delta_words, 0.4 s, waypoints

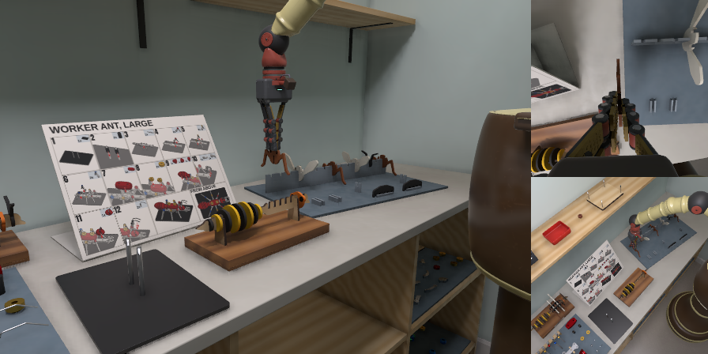R 25 153 1085, 1 100 0, 85 -1 53, 5. Base. Camera 338, 0 23 97, 100 0 0

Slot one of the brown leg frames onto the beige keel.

R left 12 down 1 near 161 ccw 6 close 5 B500500500
